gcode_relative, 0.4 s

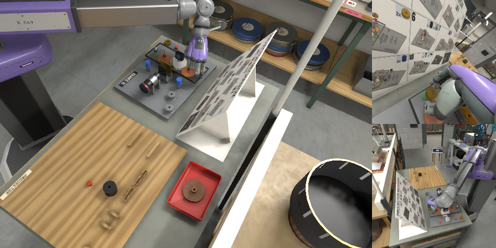R 462 662 64, 0 0 -100, 75 -66 0, 41, tips 15 19 121, 24 75 123, 6 75 123, -8 31 77, -18 32 68. Base. Camera 1033 111 842, -42 37 -83, 59 80 6

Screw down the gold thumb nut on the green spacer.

G91 G1 X0.4 Y1.0 Z-0.2 A0.1 B0.2 C19.8 S40.6
M100 (little) 0.5 -0.2 1.0
